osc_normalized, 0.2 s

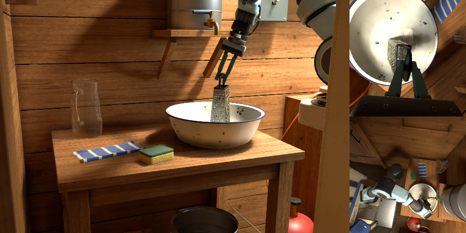R 189 -687 1026, 32 -14 -94, 74 -58 34, 18. Camera 812 501 1190, -34 -91 -23, -94 35 1

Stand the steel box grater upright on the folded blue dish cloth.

[-0.056, 0.099, 0.226, 0.006, 0.001, -0.028, 0.99]
